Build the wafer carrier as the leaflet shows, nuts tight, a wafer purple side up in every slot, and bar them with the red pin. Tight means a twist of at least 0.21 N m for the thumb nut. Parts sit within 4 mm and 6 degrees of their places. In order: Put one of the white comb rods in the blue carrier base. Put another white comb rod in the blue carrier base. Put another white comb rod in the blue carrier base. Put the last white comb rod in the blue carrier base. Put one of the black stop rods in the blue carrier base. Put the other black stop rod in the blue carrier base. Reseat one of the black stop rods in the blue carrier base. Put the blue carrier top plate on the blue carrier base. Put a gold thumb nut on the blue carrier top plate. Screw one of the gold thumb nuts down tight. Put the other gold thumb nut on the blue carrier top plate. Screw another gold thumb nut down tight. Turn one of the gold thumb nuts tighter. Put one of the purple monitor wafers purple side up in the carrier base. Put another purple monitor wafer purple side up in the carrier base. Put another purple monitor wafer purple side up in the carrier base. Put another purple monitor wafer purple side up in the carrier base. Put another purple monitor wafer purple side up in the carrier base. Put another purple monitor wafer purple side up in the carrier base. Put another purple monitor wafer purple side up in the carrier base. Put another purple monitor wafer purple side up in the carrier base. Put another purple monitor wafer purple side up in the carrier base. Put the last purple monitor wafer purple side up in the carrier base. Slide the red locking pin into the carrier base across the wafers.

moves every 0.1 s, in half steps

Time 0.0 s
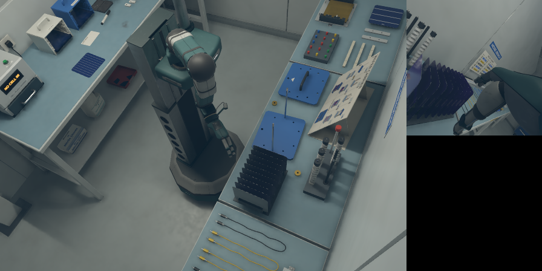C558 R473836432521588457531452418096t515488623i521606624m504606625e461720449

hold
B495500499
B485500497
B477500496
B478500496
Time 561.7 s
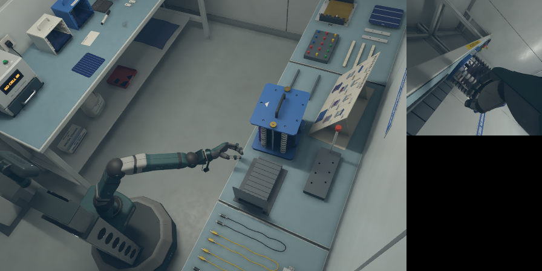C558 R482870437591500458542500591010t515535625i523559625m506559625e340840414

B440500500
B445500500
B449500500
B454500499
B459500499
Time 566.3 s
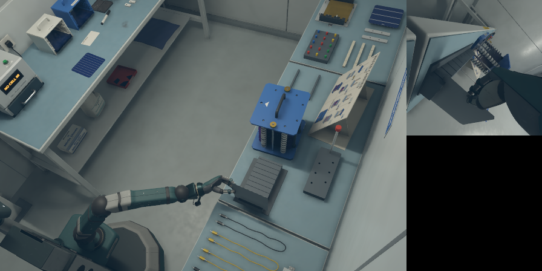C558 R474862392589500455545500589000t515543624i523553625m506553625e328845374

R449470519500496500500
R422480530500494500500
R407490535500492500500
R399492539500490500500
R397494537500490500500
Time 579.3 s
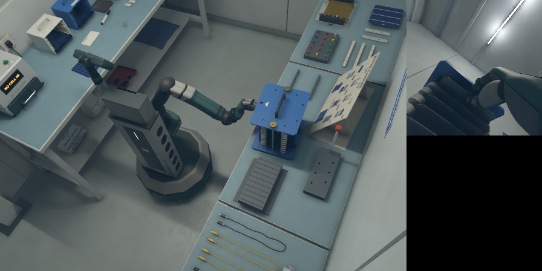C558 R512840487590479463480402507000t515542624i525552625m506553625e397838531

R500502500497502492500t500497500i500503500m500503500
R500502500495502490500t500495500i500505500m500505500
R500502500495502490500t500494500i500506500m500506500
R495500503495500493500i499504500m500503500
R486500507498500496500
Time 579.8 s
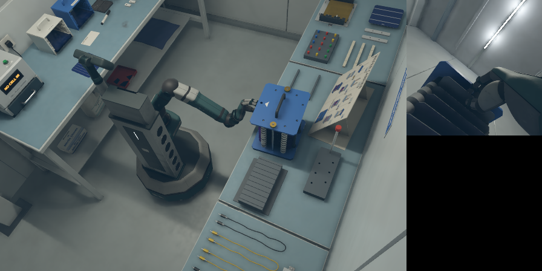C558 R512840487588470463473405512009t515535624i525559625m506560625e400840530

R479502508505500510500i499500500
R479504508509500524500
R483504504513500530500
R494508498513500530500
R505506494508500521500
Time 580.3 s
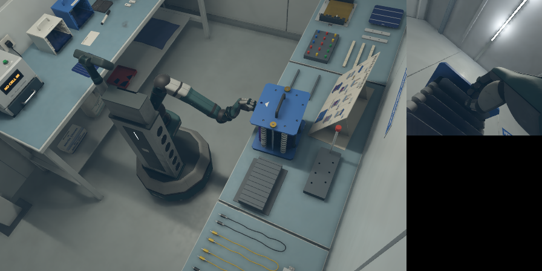C558 R508842488592489461490401504010t515535624i524559625m506559625e390834534

R515502492
R521500492
R518500492
R514500493
R510500495
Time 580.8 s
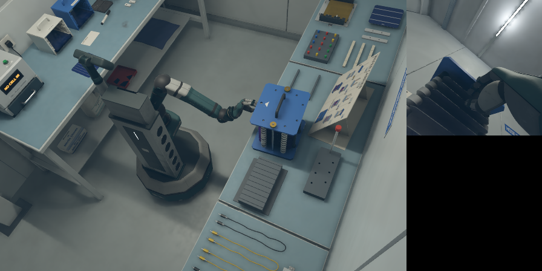C558 R512843486592493461494400502010t515535624i524559625m506559625e392835534

R508500497
R507500498
R504500498
hold
R497500500
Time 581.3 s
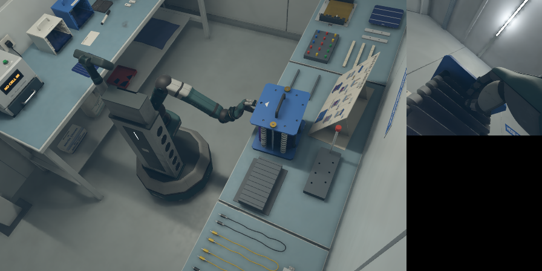C558 R513843486592493461494400502010t515535624i524559625m506559625e393835533

R493500502
hold
hold
hold
R488500505
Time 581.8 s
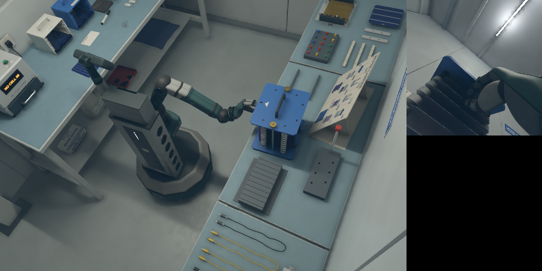C558 R512843486592493461494400502010t515535624i524559625m506559625e392835533

R472500513
R450498523
R438500528
R443500525
R461500517
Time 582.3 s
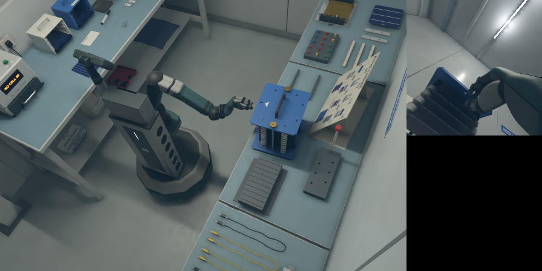C558 R500843492592493461494400502010t515535624i524559625m506559625e382831538

R482500508
hold
hold
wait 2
R500498500
R500494500
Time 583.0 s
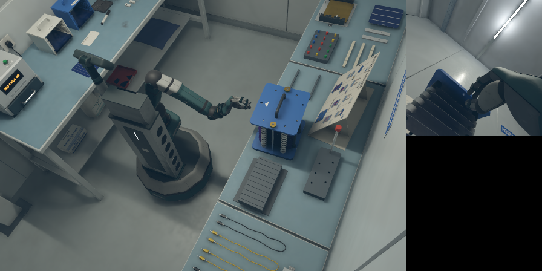C558 R498843492592493461494400502010t515535624i524559625m506559625e380830539

R500488500e500486500
R500480500e501476499
R500474500e501470499
R500468500e500466500
R500460500e500460500
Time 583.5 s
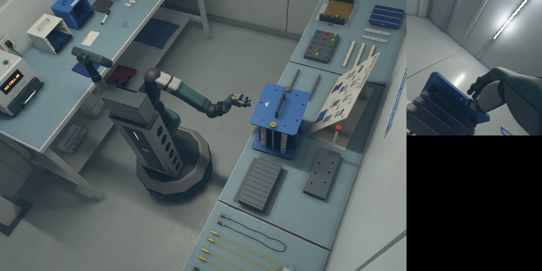C558 R498837492592493461494400502010t515535624i524559625m506559625e380824539

R500454500e499456501
R500450500e496456502
R500446500e495456503
R500452500e496456502
R500456500e499456501
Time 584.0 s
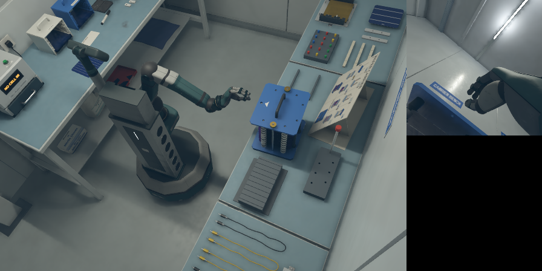C558 R498824492592493461494400503010t515535624i524559625m506559625e379813539

R500458500e500456500
R500456500e500456500
R500458500e500456500
R500456500e500456500
R500454500e499456501
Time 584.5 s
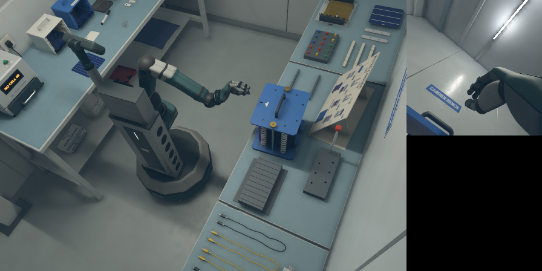C558 R498813492592493461494400502010t515535624i524559625m506559625e379802539

R500456500e500456500
R500456500e500456500
R500458500e500456500
R499458499e500456500
R500456500e500456500
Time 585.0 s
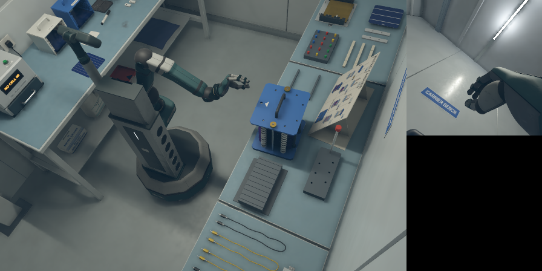C558 R498801492592493461494400502010t515535624i524559625m506559625e379790539

R500456500e500456500
R500456500e500456500
R500460500e500456500
R500456500e500456500
R500456500e500456500
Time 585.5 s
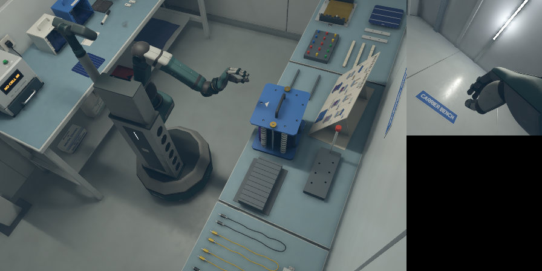C558 R498790492592493461494400502010t515535624i524559625m506559625e379779539

R500456500e500456500
R500456500e500456500
R500456500e500456500
R500454500e499456501
R500458500e500458500
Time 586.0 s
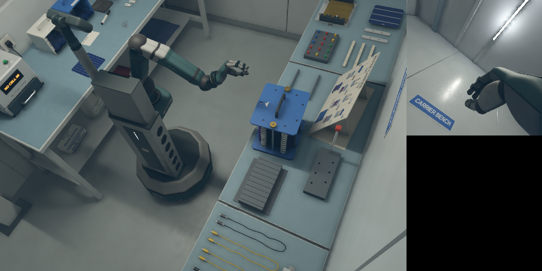C558 R498779492592493461494400502010t515535624i524559625m506559625e379767539

R500460500e500458500
R500458500e500458500
R500458500e500458500
R500458500e500458500
R500458500e500458500
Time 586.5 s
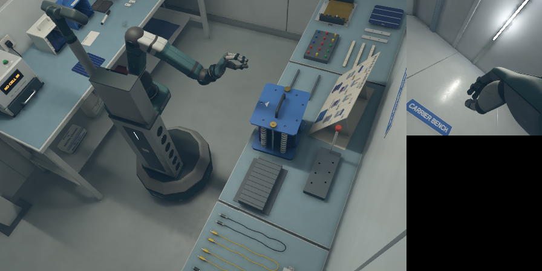C558 R498768492592493461494400502010t515535624i524559625m506559625e379757539

R500458500e500458500
R500456500e500456500
R500456500e500456500
R500456500e500456500
R500456500e500456500
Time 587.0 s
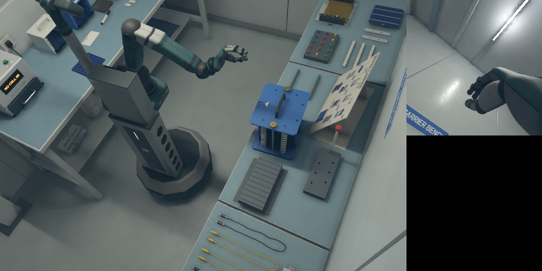C558 R498757492592493461494400502010t515535624i524559625m506559625e379745539

R500456500e500456500
R500456500e500456500
R500460500e500456500
R500466500e503458500
R500472500e504462498
